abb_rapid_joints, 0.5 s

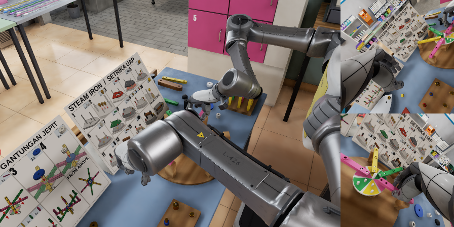R joints 91 20 -86 123 49 -100 121, 499 128 106, 7 0 -100, 100 1 7, 10, tips 16 37 134, 26 64 135, 6 64 135, -11 46 61. L joints 109 120 -102 119 110 -55 -6, 483 533 244, 0 0 -100, -92 40 0, 32, tips 15 -27 134, 25 -75 135, 7 -75 135, -11 -44 71. Torso joints 626. Base. Camera 205 849 804, 38 -65 -66, -87 -48 -2
T_ROB_R: MoveAbsJ [90.6,19.8,-85.8,123.5,49.0,-100.2,121.3], vmax, fine, tool0;
T_ROB_R: g_MoveTo 10.0;
T_ROB_R: Set_thumb [16.4,37.3,134.2];
T_ROB_R: Set_index [25.6,63.6,135.5];
T_ROB_R: Set_middle [6.5,63.5,135.0];
T_ROB_R: Set_ring [-10.9,46.3,60.6];
T_ROB_L: MoveAbsJ [109.3,119.6,-102.2,118.8,109.7,-55.5,-6.4], vmax, fine, tool0;
T_ROB_L: g_MoveTo 32.2;
T_ROB_L: Set_thumb [14.6,-26.5,134.2];
T_ROB_L: Set_index [25.3,-74.8,135.1];
T_ROB_L: Set_middle [6.7,-75.2,135.4];
T_ROB_L: Set_ring [-10.8,-43.6,71.4];
Set_torso [625.5];
Set_base [0.0,0.0,0.0];

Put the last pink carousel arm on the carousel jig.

T_ROB_R: MoveAbsJ [90.0,19.6,-86.6,123.2,48.1,-99.9,121.4], vmax, fine, tool0;
T_ROB_R: g_MoveTo 0.0;
T_ROB_R: Set_thumb [17.4,64.3,123.2];
T_ROB_R: Set_index [23.3,49.7,130.1];
T_ROB_R: Set_middle [5.6,51.2,128.7];
T_ROB_R: Set_ring [-10.9,45.6,60.9];
T_ROB_L: g_MoveTo 32.1;
T_ROB_L: Set_thumb [14.4,-25.8,134.2];
T_ROB_L: Set_index [25.3,-74.0,135.1];
T_ROB_L: Set_middle [6.7,-75.6,135.4];
T_ROB_L: Set_ring [-10.8,-43.6,71.5];
